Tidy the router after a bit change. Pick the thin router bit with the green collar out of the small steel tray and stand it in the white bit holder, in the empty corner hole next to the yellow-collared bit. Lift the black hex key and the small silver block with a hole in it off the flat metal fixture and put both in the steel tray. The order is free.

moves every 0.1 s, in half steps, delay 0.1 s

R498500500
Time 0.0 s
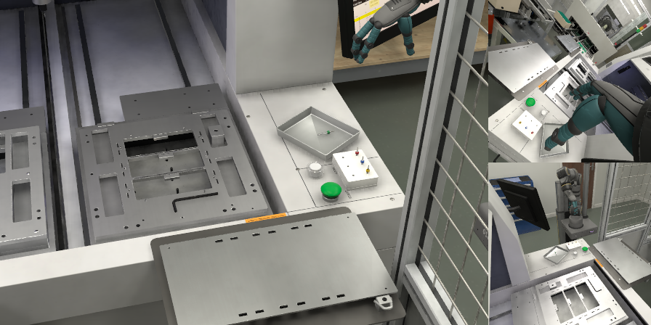C537 R564671556500600500403500476080t513490603i518589604m503590605e655648531

Rm500499500
Ri498500500m500484499
Ri496500500m500463488
Ri496500500m501453468
Ri497500500m502465463
hold
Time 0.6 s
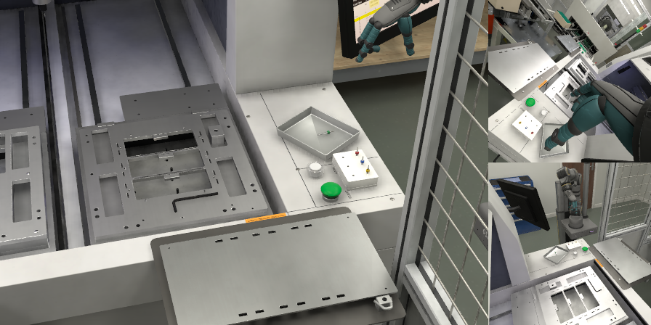C537 R564671556500600500403500476064t513490603i514589604m504545584e655648531

hold
Rm500498494
Rm500500495
R498504500m500500497
R498516500e500516500
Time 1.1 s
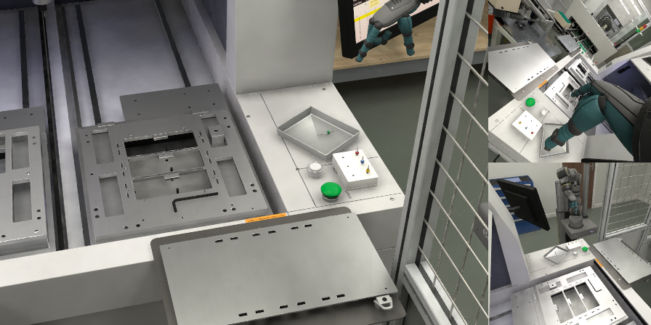C537 R564671556500600500403500476060t513489603i513589604m505536563e655648531

R498534500e500534500
R500550500e502548500
R500560500e504550499
R498558500e502550500
R498554500e500550500
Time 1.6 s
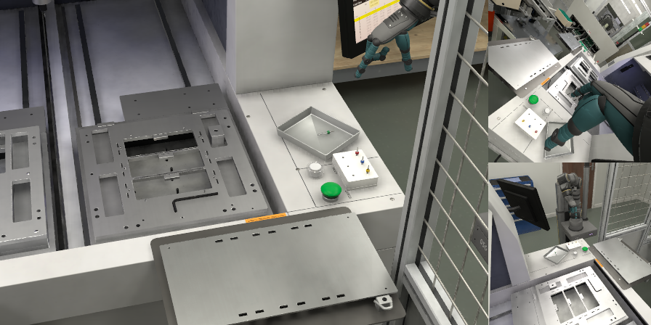C537 R564681556500600500403500476060t513489603i513589604m505536563e655655531

R498550500e500550500
R498548500e500550500
R498548500e500550500
R498544500e498550500
R498536500e496550501
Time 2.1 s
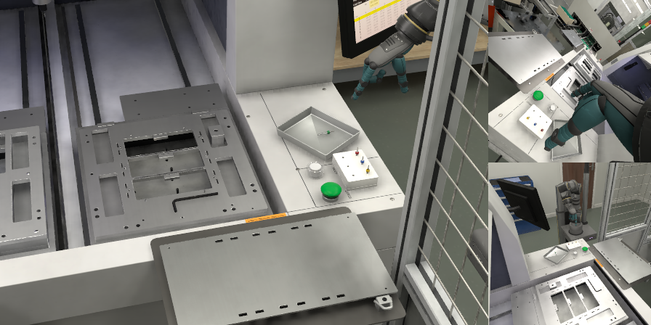C537 R564693556500600500403500476060t513489603i513589604m505536563e655667531

hold
hold
hold
hold
hold
R488508500498506500500t500502501i500498501
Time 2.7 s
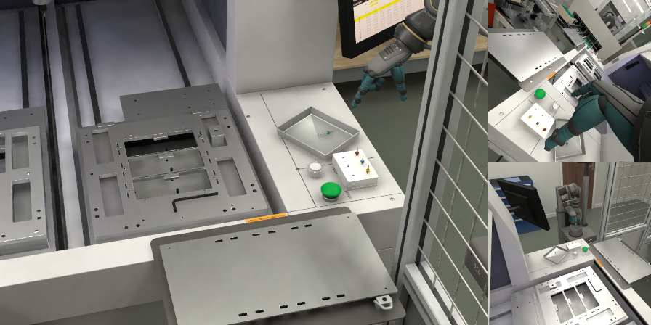C537 R564696556500600500403500476060t513489603i513589604m505536563e654673531

R471514499494514503500t500507501i500493501
R451524498491526506500t500510498i500489496
R439530498487534508500t500512494i500488491
R437534501486538511500i500491488
R444536504486538511500i500491489
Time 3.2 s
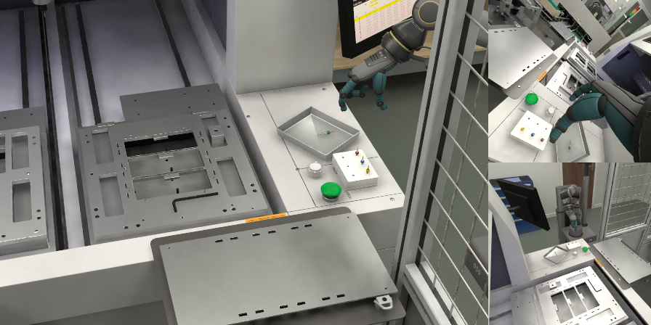C537 R555700555496600494400496493039t513503602i513574600m505536563e652673532

R457536509486538511500t496498492i500490494
R468538514486540511500i501490497
R479538520486540513500t499499488i501493499
R486536523484540513500t500507492i500495500
R492536526486540511500t501511495i500495500
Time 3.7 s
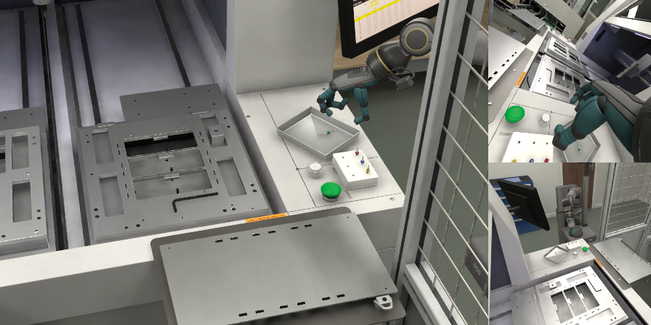C537 R546709558484598485404488525028t513507594i514561591m505536563e651673532

R496538525486540511500t501510497
R500538526486538511500t501509499
R503538530486538511500t500499499i500499499m500500499
R507538531485538509500t500498499i501498499m500500498
R507538531485540509500t500501500i500499500m500501500
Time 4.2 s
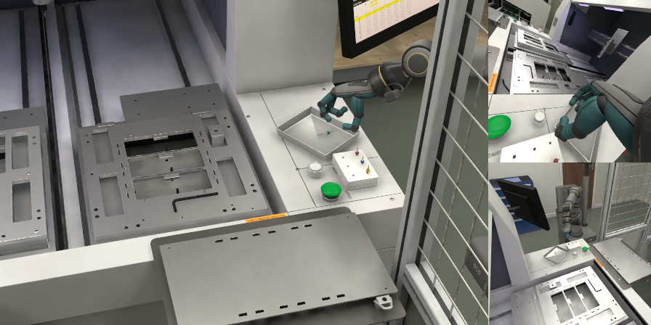C537 R546717564471594480417486555015t514518590i514556591m505536562e654673531

R509540531485540509500i500500501m500500501
R509540531486540511500t500504501m500500501
R510540535486538511500t500501500i500499500
R508540537486538511500t500501499i500498499m500500498
R506542548487534508500t500500499i500499500m500501500
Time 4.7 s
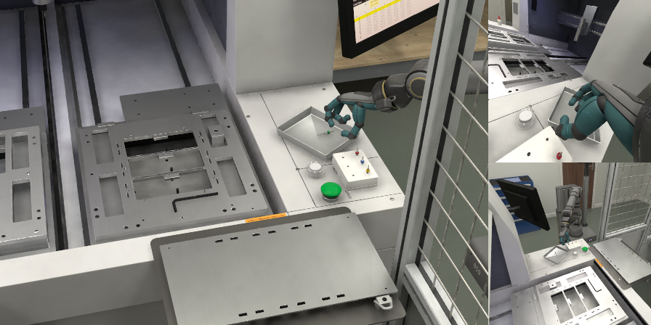C537 R548726571457588480440488579013t514521591i515556592m505536562e655673529

R506542556489528506500t501502500i500501500m500500501
R504534560494518503500m500500501
R502526557
R500518547
R500512535500500500500
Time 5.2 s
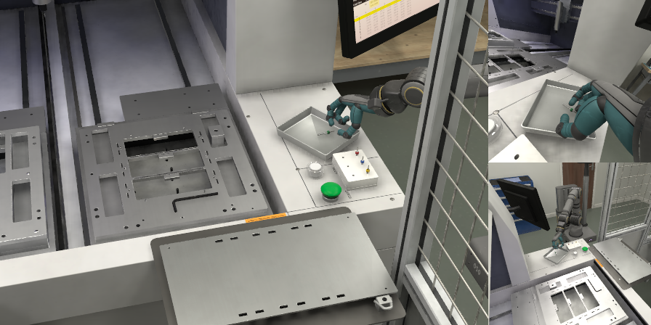C537 R548734583451586483454492588011t515522590i515556591m505537562e650673532

R499506520
hold
hold
hold
R496506503t500502500i500498500
R495512505t500502499i500498499m500500499
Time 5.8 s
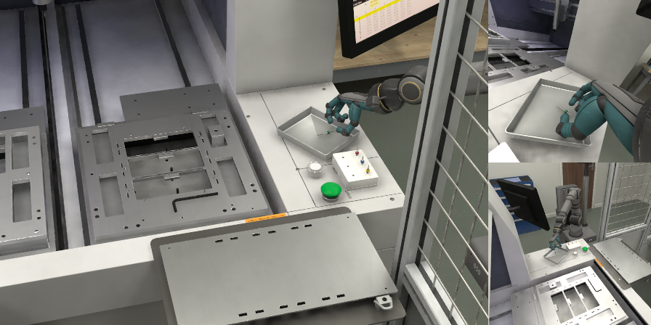C537 R548735587451586483454491588011t515523590i515556591m505537562e648673534

R490520510500502500500t500502500i500498500m500499500
R488524514500504502500t500501500m500500499
R488524514m500500501
R490520512t500501500i500498500m500501500
R493514509t499500500i500500501m500500501
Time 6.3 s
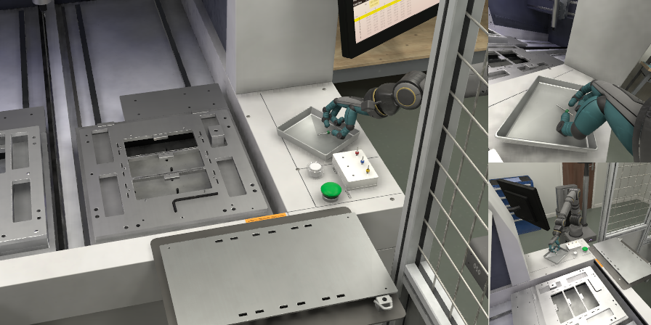C537 R546739589450585483455491589008t515525590i515554591m505536562e645674536

R495510507i500501500
Rt500499500i500501500
hold
hold
Rt499504501i500495500
hold
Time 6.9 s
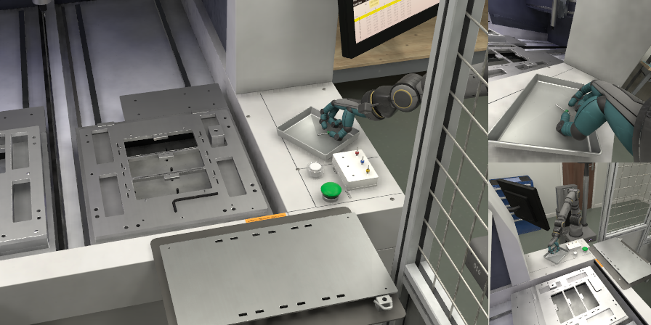C537 R546741590450585484455491589008t515524590i515555592m505536563e644674538

Ri501495500
Ri501495500
Rt499501500i501495500
Rt499501500i500495500
Rt499503500i500495499
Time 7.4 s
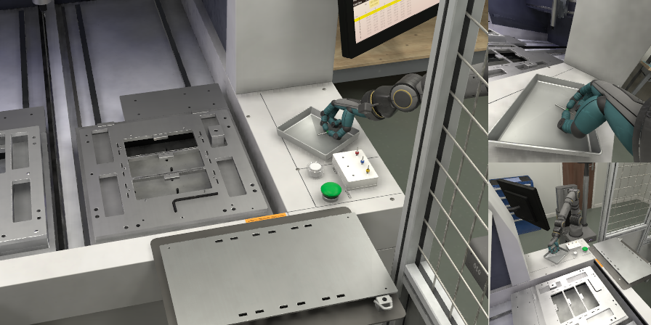C537 R546741590450585484455491589000t516529590i516547592m505536563e644674538

Rt499499500i500499499
Rt499501499i500498498m500500499
Rm500500498
Rm500500497
R500498498i500498500m500500497
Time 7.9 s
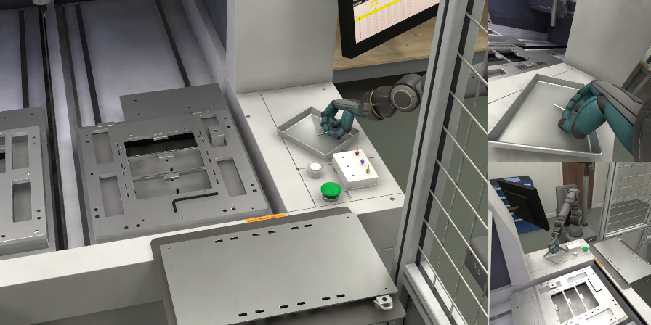C537 R546741591450585484455491589000t515529589i516545591m505536562e644674538

R500494498
R500490498t500502500m500500498
R500486498
R500484498
R500486498
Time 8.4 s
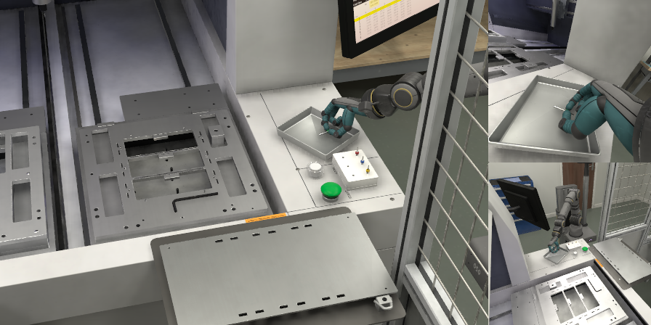C537 R546740590450585484455491589000t515529590i516545592m505536558e644674537

R500490500t500503499i500497499
R500492500
hold
hold
hold
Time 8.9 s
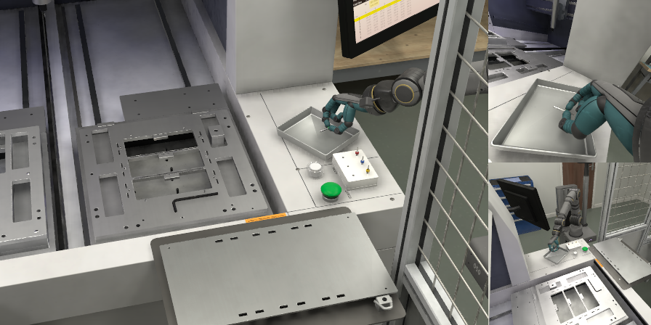C537 R546737590450585484455491589000t515529590i516544592m505536558e645674536

R499494482
R497486460500500498500
R497476436504496489500
R497472425508494478500
R500474431515492469500
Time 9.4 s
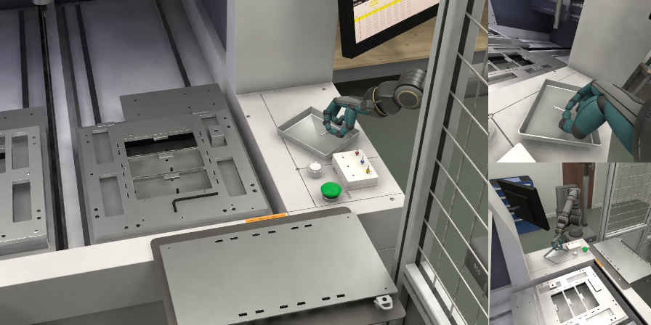C537 R546735582454587484454492588000t515529590i516544592m505536558e648674534

R503480445518492464500
R502484455518490464500
R503486461518490462500
R503488461518490462500
R503488461518490462500
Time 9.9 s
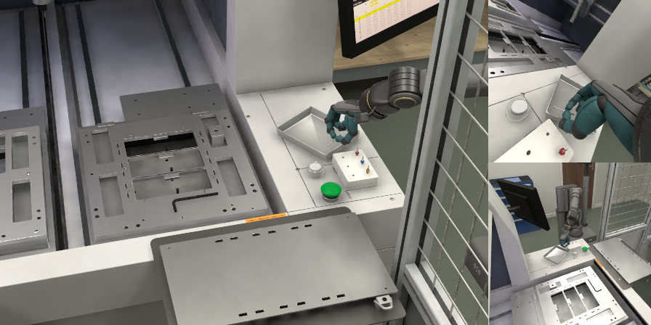C537 R548731571480598495446493584000t515529590i516544592m505536558e648673532

R503488461518490462500
R506488462518490462500
R506488462518492464500
R503488461518492464500
R503490461516490465500
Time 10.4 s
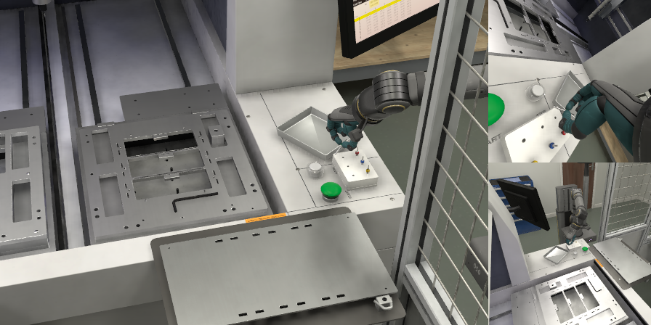C537 R550728562509599509438498579000t515529590i516544592m505536558e643674533

R503490461516490463500
R505490461518490462500
R505490461518490462500
R503492461518490462500
R504494463518492462500
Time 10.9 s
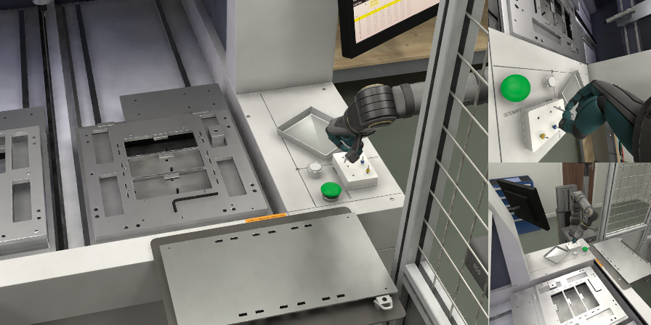C537 R552725553535590524433506574000t515529590i516544592m505536558e634676533

R506498466518492462500
R507504472516492465500
R508514486512492476500e474514502
R507524503508496486500
R504524513
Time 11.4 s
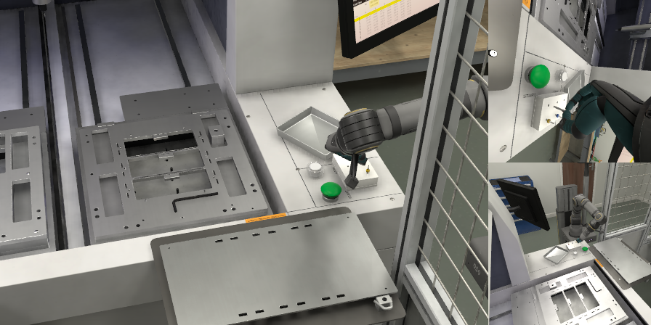C537 R554726548554575537431514571000t515529590i516544592m505536558e625680532

R502518514502500498500
hold
hold
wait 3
R500502500
R500504502
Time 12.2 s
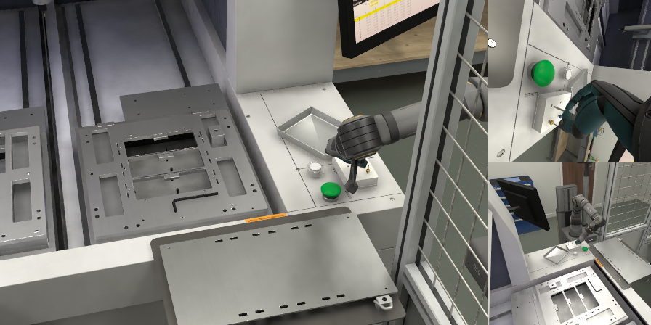C537 R555729550555574538431515571000t515529590i516544592m505536558e624681533

R500506502
R499506504
R499506504
R499506506
R501504506
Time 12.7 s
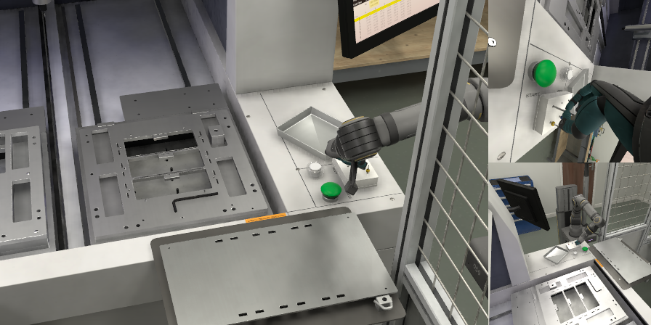C537 R555730550555574538431515571000t515529590i516544592m505536558e624681533

R501502506
R501502506
R501502506
R501504504
hold
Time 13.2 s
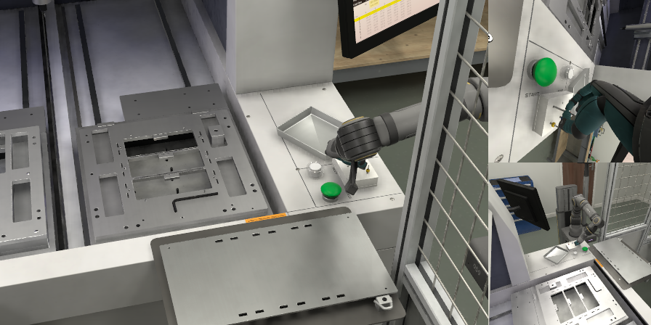C537 R555731551555574538431515571000t515529590i516544592m505536558e625680533

hold
hold
hold
R498500500
R498500498502500500500
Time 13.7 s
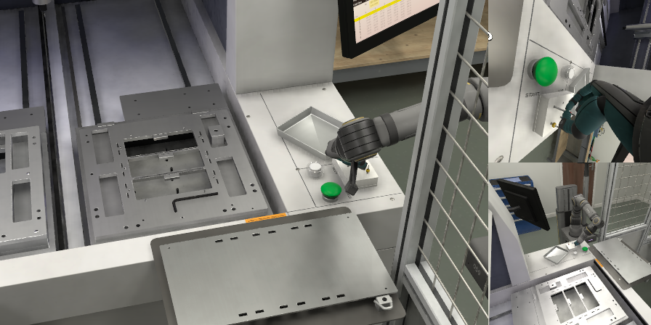C537 R555731552555574538431515571000t514529590i516544592m505536558e625680533

R497500494504500499500
R499500492506500499500
R499500492508500499500
R499502492510500498500
R497504492510500498500
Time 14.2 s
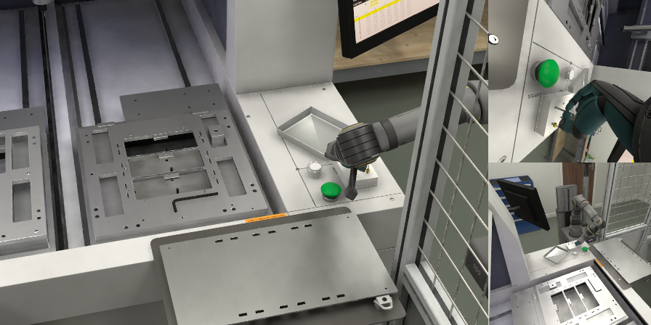C537 R555731550556572542431512571000t514529590i516544592m505536558e624681533

R497508492510500496500
R497510494508500497500
R499510496506500499500
R500510500504500499500
R500506500t501502499i500498498
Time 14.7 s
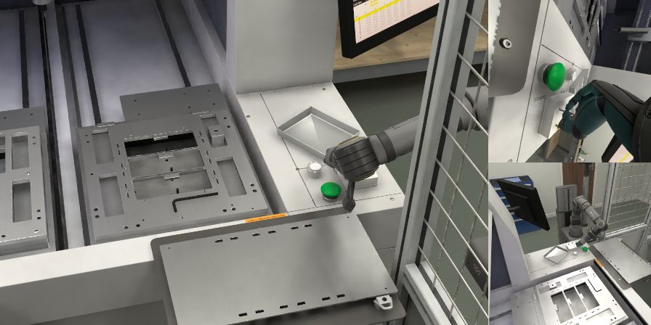C537 R555733549557568546431509572000t515529590i516545593m505536558e621682532

R500504500t500501500i500499500
Rt500499500i500501500
Rt500498500
Rt500497500i500502500
Rt500494500i499508499m500500502
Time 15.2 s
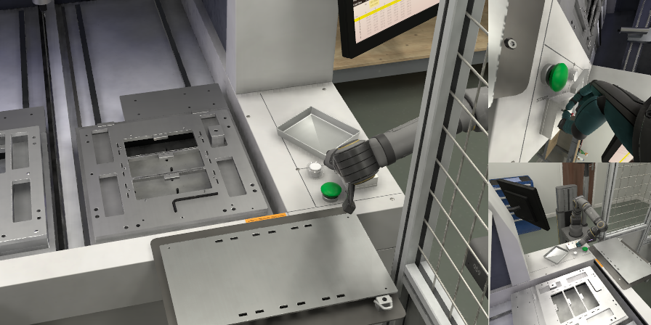C537 R555734549557568546431508572000t515528590i516545592m505536558e621682532

Rt500497500
Rt499500500m500499503
Rt500502500m500500502
Rm500500502
hold
Rm500501501
hold
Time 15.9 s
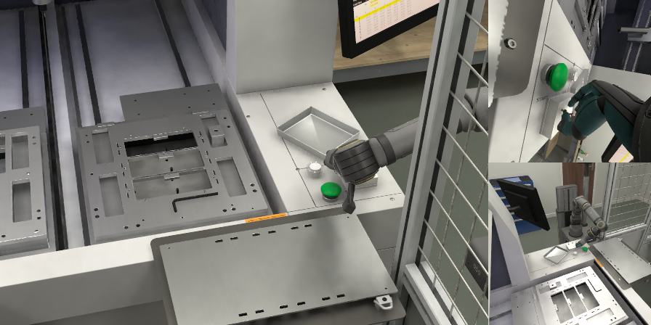C537 R555734549557568546431508572006t515526590i515553592m505536562e621682532

hold
R500494500
R500482500e500482500
R498464500e500464500
R498450502e500450500
R498444502e500448500
R500446500e500448502
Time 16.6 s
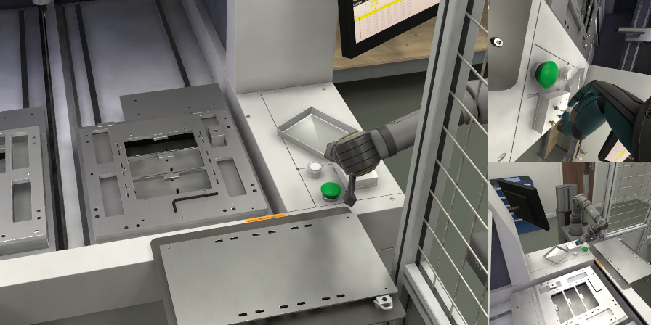C537 R555728549557568546431508572006t515526590i515553592m505537562e621677532

R500458500e498452502
R500476500e498470500
hold
hold
hold
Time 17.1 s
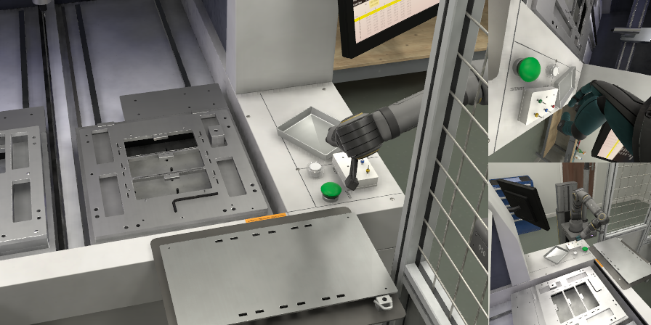C537 R555720549557568546431508572006t515526590i515553592m505537562e621668532

hold
R486498500495502507500t500497500i500503500
R471498499490504514500t500496500
R451496496486506525500t500497500
R436496493481508532500
R428496492478508536500
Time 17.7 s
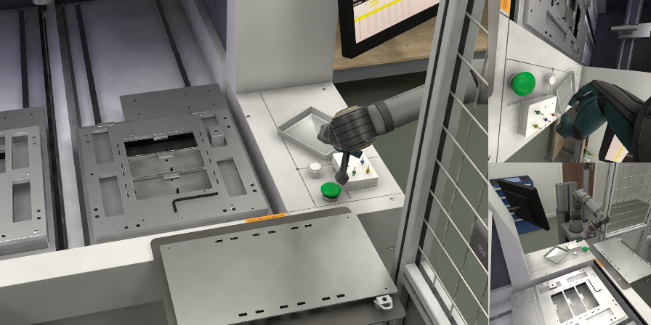C537 R548720548551576540432506573011t514523590i515556592m505537562e619669532

R428496492478508536500
R428496494478510538500
R428498492478510538500
R426500493476510539500
R428502492476508539500
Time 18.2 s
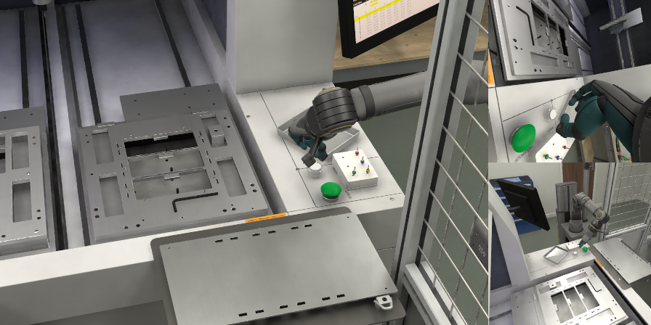C537 R531720546528593522438500578011t515523590i515556592m505537562e613674533

R428506492476508539500
R428508492478508538500
R428512492478510538500
R428516492478510538500
R428520492476510539500
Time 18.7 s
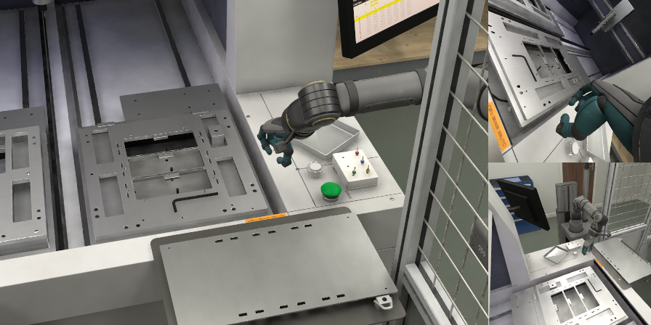C537 R513722543500600503444498583011t515523590i515556592m505537562e608678534

R428522492476508539500
R428524494476510539500e480524512
R428528492478510538500e477528510
R428530492478510538500
R427534490478508538500
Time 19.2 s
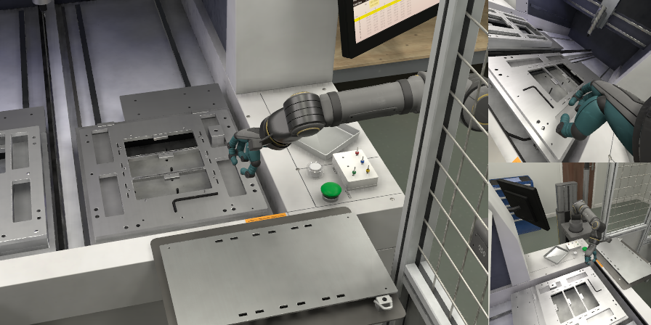C537 R496727540471595486451498587011t515523590i515556592m505537562e603684536

R428536492478508538500
R428542496478508538500
R438550505483508529500
R449554513487506520500
R468548516494502511500
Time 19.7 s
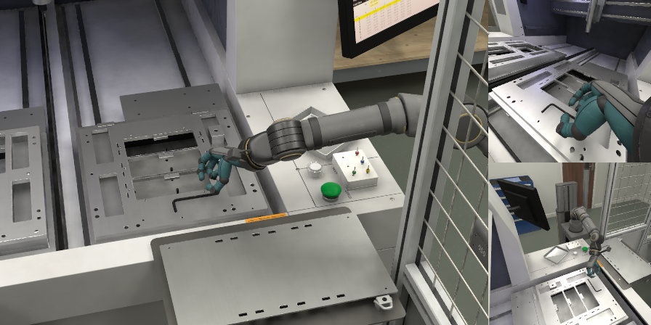C537 R479736539446580475458500591011t515523590i515556592m505537562e596694536

R482536513
R492520510
R497510505
hold
hold
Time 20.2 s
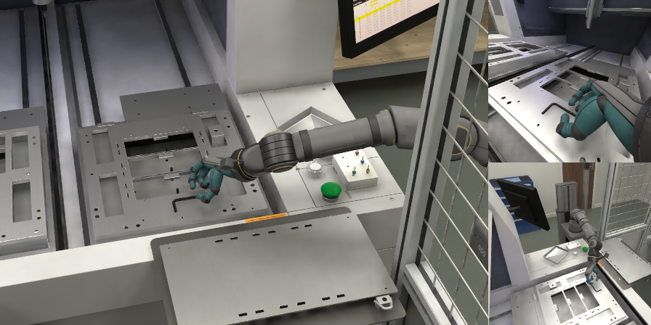C537 R476743541443578474458500591011t515523590i515556592m505537562e593700536

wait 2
R498502502
R495508507t500503499i500497499
R492518512t500501500i500499500
R490524514t500502499i500498499
R492524514t500500501i500500501
